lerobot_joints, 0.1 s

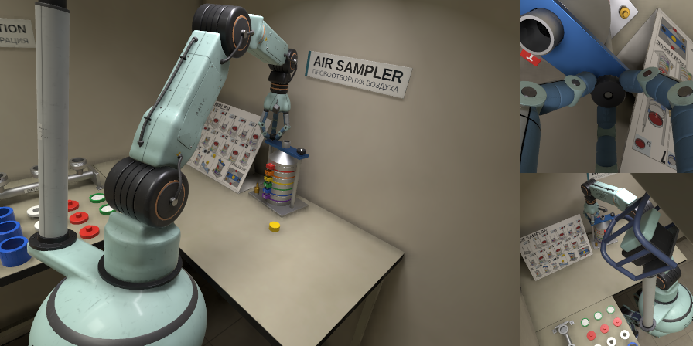R joints 2 22 76 1 71 -83, 536 -17 237, 0 0 -100, 15 99 0, 23, tips 0 -18 146, 18 10 146, -17 10 146. Torso joints 202. Base. Camera -434 -408 586, 82 36 -43, 44 -89 10
{"j1.pos": 1.9, "j2.pos": 22.2, "j3.pos": 75.8, "j4.pos": 0.5, "j5.pos": 71.4, "j6.pos": -83.3, "grip.pos": 16, "thumb_x.pos": 0.0, "thumb_y.pos": -18.0, "thumb_z.pos": 146.2, "index_x.pos": 18.2, "index_y.pos": 10.4, "index_z.pos": 145.8, "middle_x.pos": -17.2, "middle_y.pos": 10.0, "middle_z.pos": 145.9, "t1.pos": 201.6, "forward.pos": 0.0, "left.pos": 0.0, "turn_left.pos": 0.0}

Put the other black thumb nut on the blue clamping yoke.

{"j1.pos": 1.9, "j2.pos": 22.2, "j3.pos": 76.0, "j4.pos": 0.4, "j5.pos": 71.2, "j6.pos": -55.8, "grip.pos": 6, "thumb_x.pos": 0.0, "thumb_y.pos": -2.4, "thumb_z.pos": 138.8, "index_x.pos": -1.1, "index_y.pos": -0.8, "index_z.pos": 135.4, "middle_x.pos": 2.8, "middle_y.pos": -0.6, "middle_z.pos": 135.0, "t1.pos": 201.5, "forward.pos": -0.1, "left.pos": 0.0, "turn_left.pos": 0.0}
